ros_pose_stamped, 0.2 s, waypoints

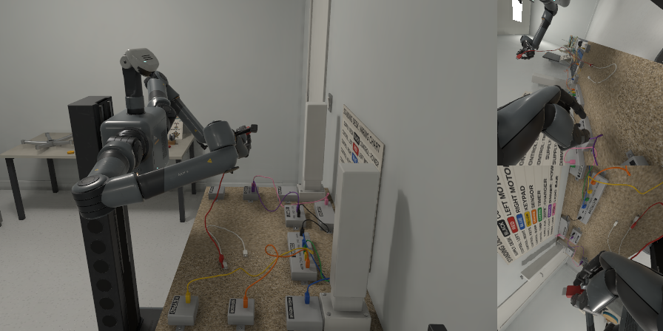R 451 -190 482, 15 96 25, 14 23 -96, 6, tips 16 30 124, 25 59 125, 6 45 64, -14 43 56. L 371 320 179, 55 -11 -83, -3 99 -15, 10, tips 17 -28 124, 25 -65 125, 6 -44 75, -13 -40 66. Base. Camera 497 -1399 808, -3 94 -34, 100 3 0
right_pose: {position: {x: 0.4506, y: -0.1905, z: 0.4820}, orientation: {x: -0.611, y: 0.017, z: -0.103, w: 0.785}}
right_gripper: {position: 0.0056}
right_thumb: {thumb_x: 0.0157, thumb_y: 0.0298, thumb_z: 0.1236}
right_index: {index_x: 0.0246, index_y: 0.0589, index_z: 0.1249}
right_middle: {middle_x: 0.0056, middle_y: 0.0450, middle_z: 0.0636}
right_ring: {ring_x: -0.0135, ring_y: 0.0425, ring_z: 0.0563}
left_pose: {position: {x: 0.3712, y: 0.3196, z: 0.1790}, orientation: {x: -0.034, y: 0.955, z: -0.069, w: 0.287}}
left_gripper: {position: 0.0095}
left_thumb: {thumb_x: 0.0165, thumb_y: -0.0284, thumb_z: 0.1236}
left_index: {index_x: 0.0251, index_y: -0.0648, index_z: 0.1251}
left_middle: {middle_x: 0.0056, middle_y: -0.0441, middle_z: 0.0748}
left_ring: {ring_x: -0.0131, ring_y: -0.0402, ring_z: 0.0663}
base: {forward: 0.0000, left: 0.0000, turn_left: 0.000}

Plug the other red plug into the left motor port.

right_pose: {position: {x: 0.4595, y: -0.1502, z: 0.5620}, orientation: {x: -0.610, y: 0.003, z: -0.085, w: 0.788}}
right_gripper: {position: 0.0000}
right_thumb: {thumb_x: 0.0204, thumb_y: 0.0498, thumb_z: 0.1177}
right_index: {index_x: 0.0230, index_y: 0.0401, index_z: 0.1168}
right_ring: {ring_x: -0.0134, ring_y: 0.0424, ring_z: 0.0564}
left_pose: {position: {x: 0.3718, y: 0.3201, z: 0.1789}, orientation: {x: -0.034, y: 0.955, z: -0.070, w: 0.287}}
left_gripper: {position: 0.0097}
left_thumb: {thumb_x: 0.0168, thumb_y: -0.0287, thumb_z: 0.1229}
left_index: {index_x: 0.0250, index_y: -0.0651, index_z: 0.1252}
left_middle: {middle_x: 0.0056, middle_y: -0.0440, middle_z: 0.0742}
left_ring: {ring_x: -0.0133, ring_y: -0.0404, ring_z: 0.0657}
base: {forward: 0.0001, left: 0.0000, turn_left: -0.001}
